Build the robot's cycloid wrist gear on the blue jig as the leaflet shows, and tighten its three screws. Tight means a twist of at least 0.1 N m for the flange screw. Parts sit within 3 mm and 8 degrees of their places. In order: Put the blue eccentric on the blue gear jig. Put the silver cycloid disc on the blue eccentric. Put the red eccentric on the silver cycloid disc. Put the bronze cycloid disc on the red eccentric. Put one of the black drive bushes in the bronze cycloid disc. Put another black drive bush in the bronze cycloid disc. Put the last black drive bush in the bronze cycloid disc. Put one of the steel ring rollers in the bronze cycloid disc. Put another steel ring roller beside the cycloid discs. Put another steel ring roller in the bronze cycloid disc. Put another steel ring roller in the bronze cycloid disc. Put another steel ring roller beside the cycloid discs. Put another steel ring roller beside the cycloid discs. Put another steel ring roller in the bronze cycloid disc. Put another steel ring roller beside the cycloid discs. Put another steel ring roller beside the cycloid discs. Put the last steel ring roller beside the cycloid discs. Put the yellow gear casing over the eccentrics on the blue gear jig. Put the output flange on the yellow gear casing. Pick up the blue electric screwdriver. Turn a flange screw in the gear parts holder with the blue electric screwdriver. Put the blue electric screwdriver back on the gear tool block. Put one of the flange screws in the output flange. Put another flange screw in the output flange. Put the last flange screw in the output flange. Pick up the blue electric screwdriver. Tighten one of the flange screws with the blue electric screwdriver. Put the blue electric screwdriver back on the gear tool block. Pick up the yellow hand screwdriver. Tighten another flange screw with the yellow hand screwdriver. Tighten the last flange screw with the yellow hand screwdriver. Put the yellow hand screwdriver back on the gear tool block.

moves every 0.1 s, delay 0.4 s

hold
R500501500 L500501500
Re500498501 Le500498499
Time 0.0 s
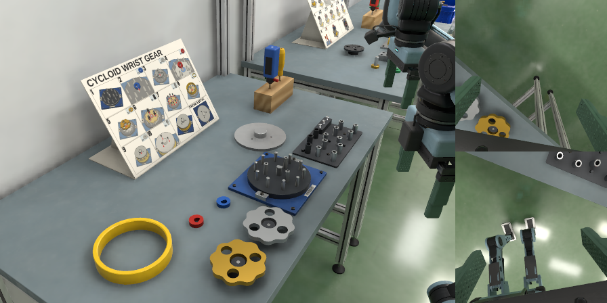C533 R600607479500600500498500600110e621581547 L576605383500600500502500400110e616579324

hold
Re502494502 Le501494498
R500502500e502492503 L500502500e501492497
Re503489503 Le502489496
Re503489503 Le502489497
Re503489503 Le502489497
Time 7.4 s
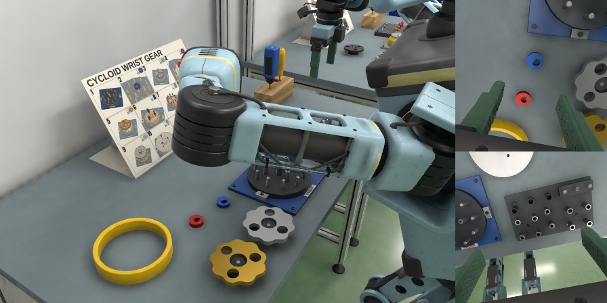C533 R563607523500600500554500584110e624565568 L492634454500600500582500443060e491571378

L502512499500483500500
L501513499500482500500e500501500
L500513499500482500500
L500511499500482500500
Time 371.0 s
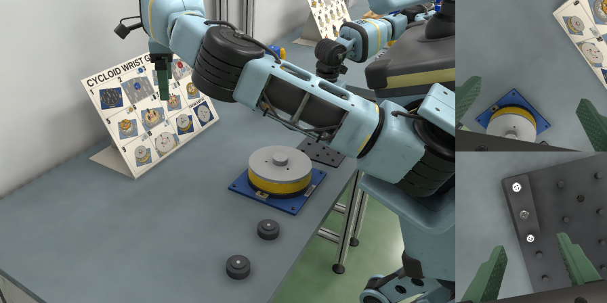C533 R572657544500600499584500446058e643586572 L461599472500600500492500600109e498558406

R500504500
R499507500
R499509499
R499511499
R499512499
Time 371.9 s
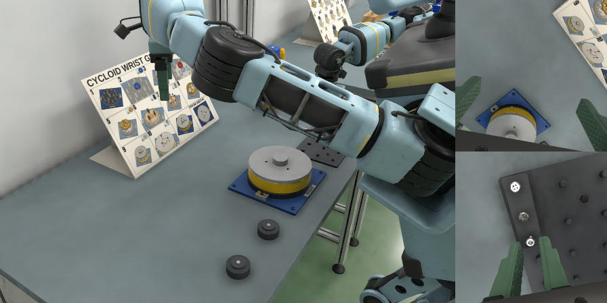C533 R572662544500600499584499446020e641589572 L461599472500600500492500600109e498558406

hold
R500501500501500500480
R500502501
R500501501500500500500
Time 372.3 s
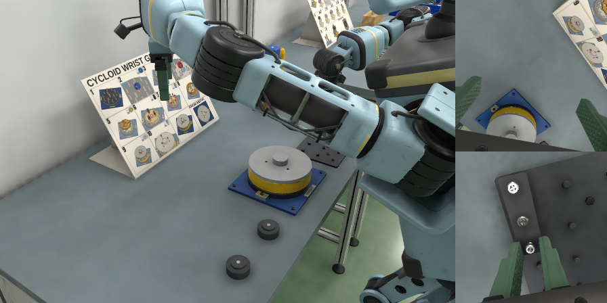C533 R572665544500600499584500446020e641590572 L461599472500600500492500600109e498558406

hold
hold
hold
hold
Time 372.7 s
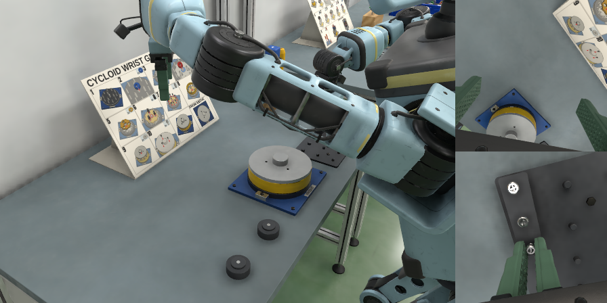C533 R572665544500600500584500446010e641590572 L461599472500600500492500600109e498558406

R500498500
R500496500
R500493500
R500490500
R500488500
R500486500
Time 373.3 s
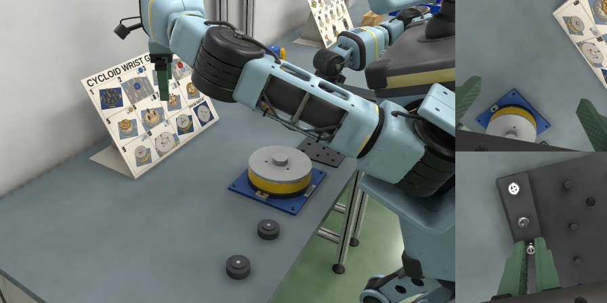C533 R572664544500600500584500446010e641589572 L461599472500600500492500600109e498558406

R499483499e500491500
R497481495
R490483484
R483486472
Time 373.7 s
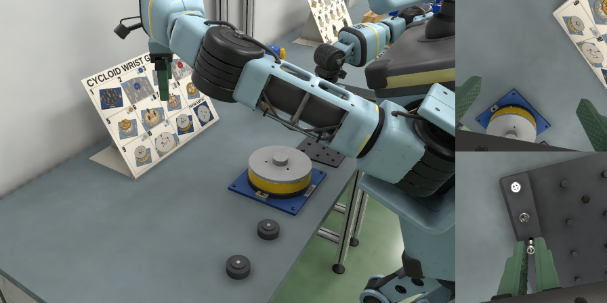C533 R572659544500600500584500446010e642588572 L461599472500600500492500600109e498558406

R478488466
R477491464e460493496
R477492464
R478491464
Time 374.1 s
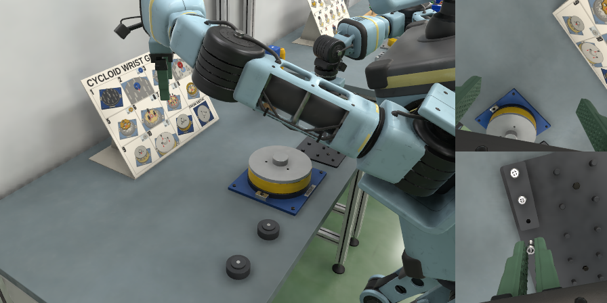C533 R568652537500600500584500446010e636585572 L461599472500600500492500600109e498558406

R479491464
R479493464
R479494463e460493484
R479495463
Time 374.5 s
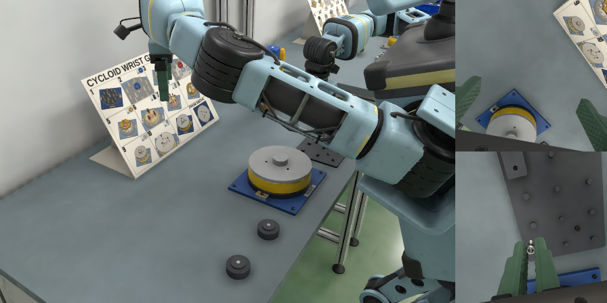C533 R558648522500600500584500446010e618582569 L461599472500600500492500600109e498559406

R478497463
R477499462
R477502463
R478503465
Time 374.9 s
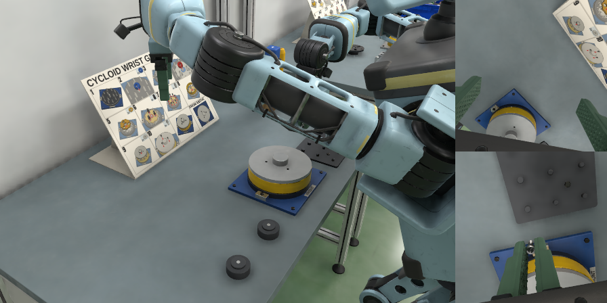C533 R549645506500600500584500446010e601580562 L461599472501600500492500600109e497559406

R484507473
R490511483
R496508493
hold
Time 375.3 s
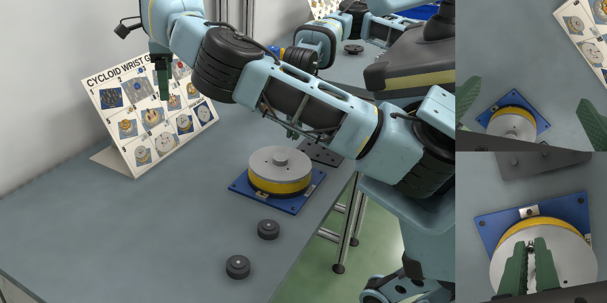C533 R540645490500600500584500446010e585581551 L461599472500600500492500600109e498559406

R500500500
hold
hold
R499501500
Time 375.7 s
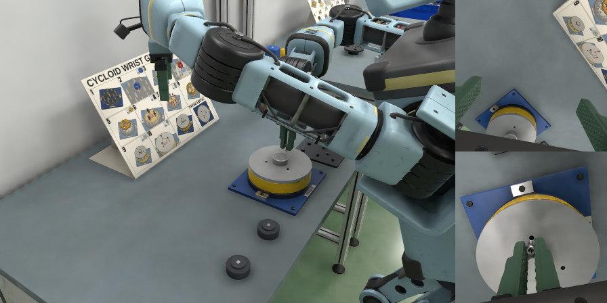C533 R537648485500600500584500446010e581583548 L461599472500600500492500600109e498559406

R499503499
R500504499
R500504499
R500504499
R499503499
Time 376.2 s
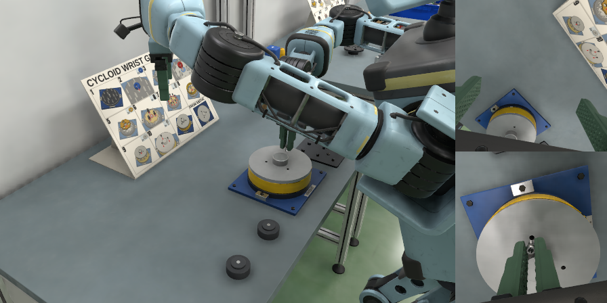C533 R537649485500600500584500446010e581583548 L461599472500600500492500600109e498559406

hold
hold
hold
R501500501
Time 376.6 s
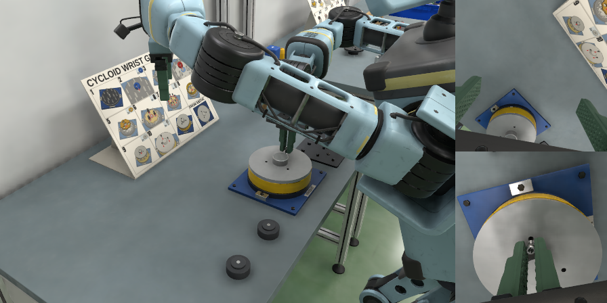C533 R537651484500600500584500446010e580584547 L461599472500600500492500600109e498559406

R501501501
hold
R500501500
R500501500
R500502501
R500502501
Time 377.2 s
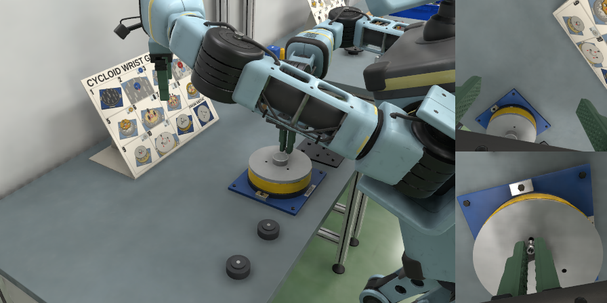C533 R537651485500600500584500446010e581584547 L461599472500600500492500600109e498559406

R500502500
R500502500
R500502500
hold
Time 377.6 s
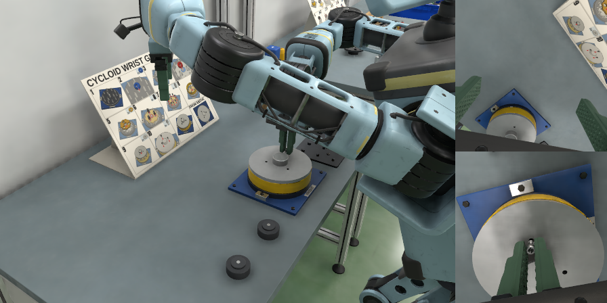C533 R537652485500600500584500446010e581585547 L461599472500600500492500600109e498559406

R500501500
R500502500
hold
R501502500
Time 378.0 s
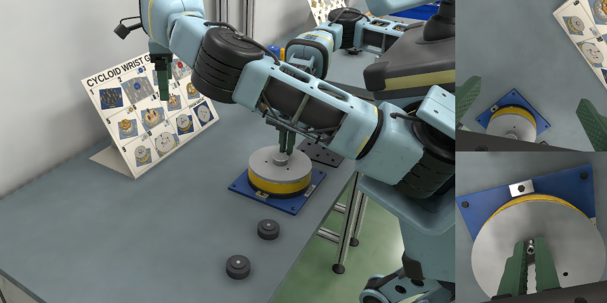C533 R537652485500600500584500446010e581585547 L461599472500600500492500600109e498559406

hold
R500501499
R499501500
R500502500e500497498
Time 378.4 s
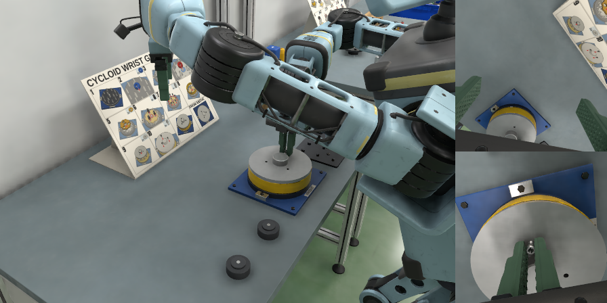C533 R537653485500600500584500446010e581585547 L461599472500600500492500600109e498559406

R500503500
R500502500
hold
hold
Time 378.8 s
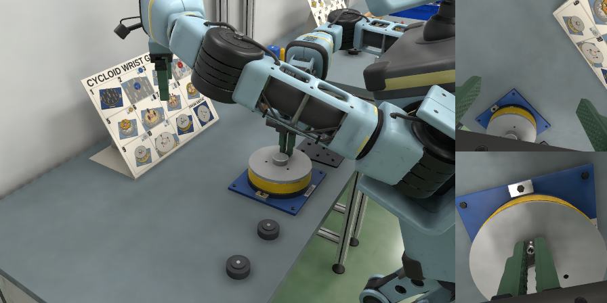C533 R537654485500600500584500446010e581585547 L461599472501600500492500600109e498559406

hold
hold
R500498501500500500514
R500499500500500500511
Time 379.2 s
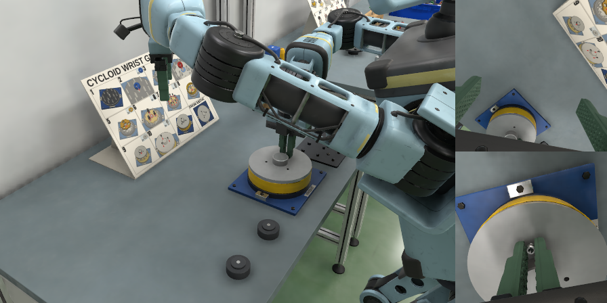C533 R537655485500600500584500446010e580585547 L461599472500600500492500600109e498558406

hold
hold
hold
hold
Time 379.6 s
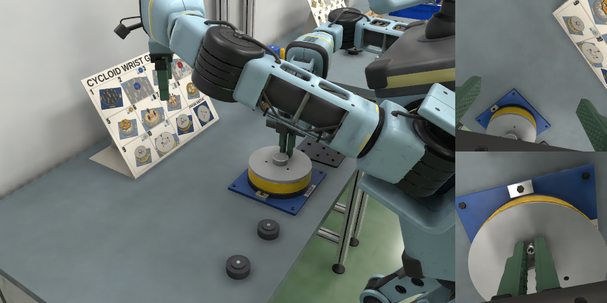C533 R537654485500600500584500446022e581585547 L461599472500600500492500600109e498558406

R500495500
R500486501
R504480507500503500500
R511480518500508500500
R517486529500513500500
R521495535500516500500
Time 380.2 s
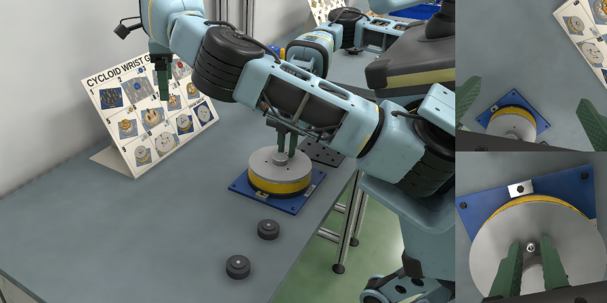C533 R537651485500600500584500446021e581584547 L461599472500600500492500600109e498558406

R523502537500517500500
R523504537500517500500
R522504537501517499500e537499520
R522503537501518499500
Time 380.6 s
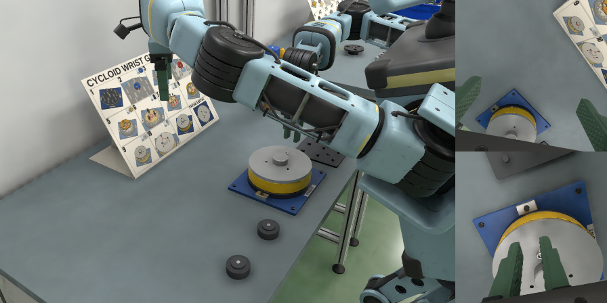C533 R543645496499600500574500432021e591580556 L461599472500600500492500600109e498558406

R523503537500518500500
R524504537500518500500
R523503537500517500500
R522503537500517500500
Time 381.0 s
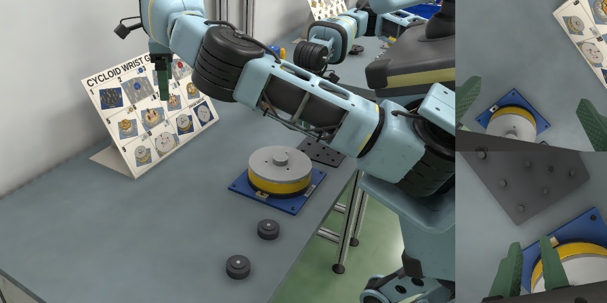C533 R553647512500600500553501416021e608581565 L461599472500600500492500600109e498558406

R522503537500517499500e540500506
R523503538500517499500
R523504538501518500500
R523507537501517500500
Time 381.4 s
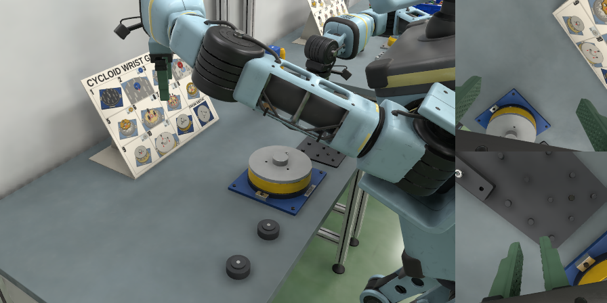C533 R563648528499600500529500404021e627583571 L461599472500600500492500600109e498558406

R519510531500513500500
R513513521500508500500
R507515512
R502516505501501500500
